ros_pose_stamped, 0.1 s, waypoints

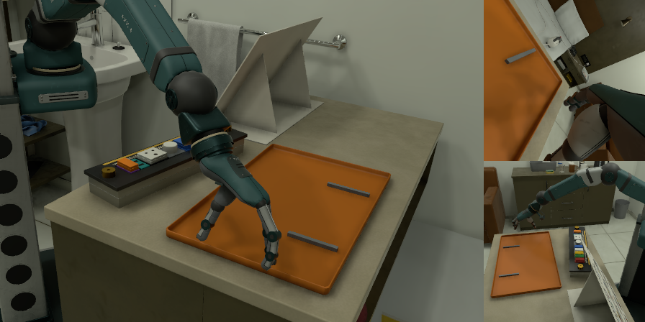R 196 -747 49, -24 -18 -95, 52 -85 3, 96, tips 15 -12 123, 24 106 124, 6 106 126. Base. Camera -97 -1274 475, 44 79 -43, 89 -46 6
pose: {position: {x: 0.1965, y: -0.7468, z: 0.0488}, orientation: {x: 0.953, y: 0.263, z: -0.140, w: 0.056}}
gripper: {position: 0.0960}
thumb: {thumb_x: 0.0149, thumb_y: -0.0119, thumb_z: 0.1229}
index: {index_x: 0.0236, index_y: 0.1059, index_z: 0.1241}
middle: {middle_x: 0.0060, middle_y: 0.1063, middle_z: 0.1258}
base: {forward: 0.0000, left: 0.0000, turn_left: 0.000}

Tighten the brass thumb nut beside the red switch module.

pose: {position: {x: 0.1966, y: -0.7456, z: 0.0398}, orientation: {x: 0.953, y: 0.266, z: -0.132, w: 0.054}}
thumb: {thumb_x: 0.0149, thumb_y: -0.0120, thumb_z: 0.1229}
index: {index_x: 0.0237, index_y: 0.1060, index_z: 0.1239}
middle: {middle_x: 0.0060, middle_y: 0.1065, middle_z: 0.1257}
